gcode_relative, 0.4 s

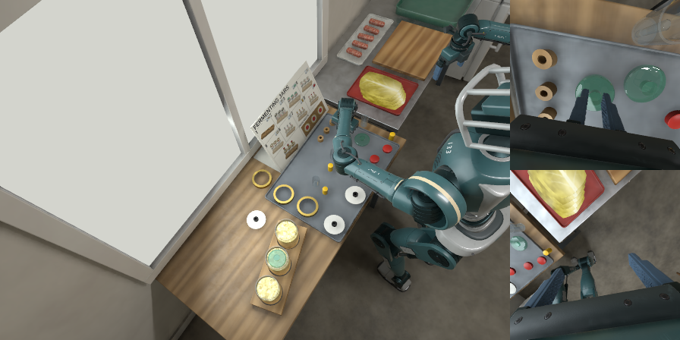R 379 -335 285, 0 0 -100, -17 -99 0, 110. L 553 41 36, 1 0 -100, -98 -21 0, 23. Base. Camera -50 750 1400, 47 -18 -87, -60 -78 -16

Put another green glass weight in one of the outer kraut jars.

T2 G91 G1 X-16.1 Y41.1 Z60.4 A0.0 B0.3 C-0.1 S14.5
